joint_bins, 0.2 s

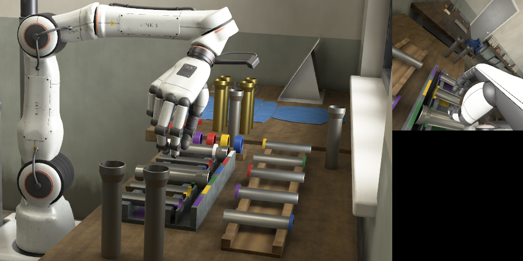R joints -8 -7 97 -88 141 48, 414 -74 130, -14 3 -99, -24 -97 1, 44, tips 21 34 177, 33 99 178, 9 99 177, -14 57 94, -30 56 85. Torso joints 262. Camera 750 -1450 495, -20 95 -23, 97 22 5

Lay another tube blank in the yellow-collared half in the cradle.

131 124 128 134 120 136 82 128 128 128 128 128 128 128 128 128 128 128 128 128 128 128 128
